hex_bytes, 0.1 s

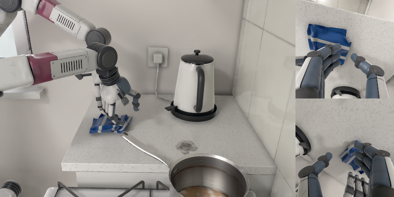R -72 437 837, 25 92 29, -82 36 -44, 52, tips 0 -40 145, 23 30 147, 0 30 147, -23 30 147. L -148 443 930, 7 100 -5, -10 6 99, 24, tips 0 24 145, 23 -17 147, 0 -18 147, -23 -17 147. Camera 1416, 0 41 91, 100 0 0

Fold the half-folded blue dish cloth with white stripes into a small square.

7ED7EA806811818751A2C8007A580080080080080080080080080080080B7CB82080A802621DC98008098268007D681A8007C98198007D681A
